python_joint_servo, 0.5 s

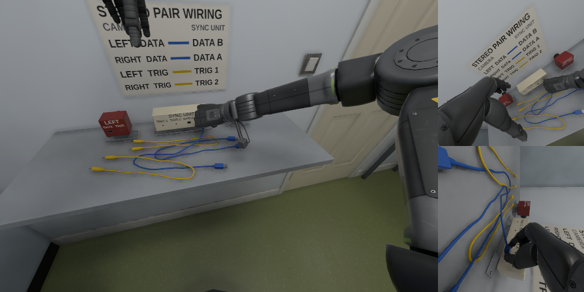R joints 131 29 -142 92 49 7 11, 642 -96 56, 76 6 -65, -2 100 7, 3, tips 14 35 125, 16 61 127, 7 45 63, -10 43 56, -22 42 51. L joints 127 9 -62 66 73 -112 52, 503 30 358, 0 0 -100, -100 0 0, 96, tips 15 12 123, 21 -106 124, 4 -106 125, -13 -107 122, -28 -104 102. Torso joints 230. Base. Camera 129 -23 395, 73 -20 -66, -24 -97 2
right.servo_j([2.281, 0.501, -2.486, 1.614, 0.857, 0.115, 0.197])
right.gripper.move(0.003)
right.move_thumb(0.014, 0.035, 0.125)
right.move_index(0.016, 0.061, 0.127)
right.move_middle(0.007, 0.045, 0.063)
right.move_ring(-0.010, 0.043, 0.056)
right.move_little(-0.022, 0.042, 0.051)
left.servo_j([2.220, 0.159, -1.079, 1.155, 1.272, -1.960, 0.914])
left.gripper.move(0.096)
left.move_thumb(0.015, 0.012, 0.123)
left.move_index(0.021, -0.106, 0.124)
left.move_middle(0.004, -0.106, 0.125)
left.move_ring(-0.013, -0.107, 0.122)
left.move_little(-0.028, -0.104, 0.102)
torso.move(0.230)
base.move(0.000, 0.000, 0.000)

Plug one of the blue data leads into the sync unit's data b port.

right.servo_j([2.279, 0.472, -2.521, 1.563, 0.849, 0.186, 0.218])
right.gripper.move(0.000)
right.move_thumb(0.015, 0.047, 0.122)
right.move_index(0.017, 0.048, 0.122)
right.move_ring(-0.010, 0.042, 0.056)
left.servo_j([2.220, 0.159, -1.080, 1.153, 1.272, -1.959, 0.912])
